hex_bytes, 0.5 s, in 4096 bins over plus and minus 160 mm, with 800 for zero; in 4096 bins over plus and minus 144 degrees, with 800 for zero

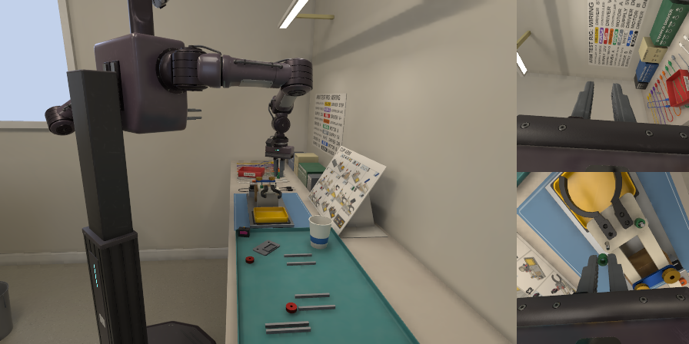R 91 316 1152, 0 100 -1, -90 0 44, 13. L -292 91 1432, 89 -1 46, 0 100 0, 24. Base. Camera 1349, 0 26 97, 100 -2 0

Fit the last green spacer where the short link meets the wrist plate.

7B987480A8017FA7F9EC58087FD7FD800800800C89800800800
